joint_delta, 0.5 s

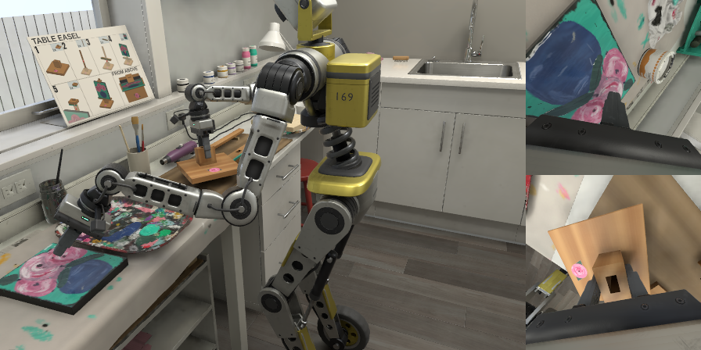R joints 58 15 -64 82 -113 99 7, 444 -29 94, -14 10 -99, 77 -61 -17, 40. L joints 8 26 31 92 10 -71 -78, 447 592 85, 51 44 -74, 56 48 67, 0. Torso joints 412. Base. Camera -344 1146 617, 40 -82 -40, -91 -42 -4

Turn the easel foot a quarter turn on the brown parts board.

R533472456450525514219490 L500501500502501498500500 T499 B500500500
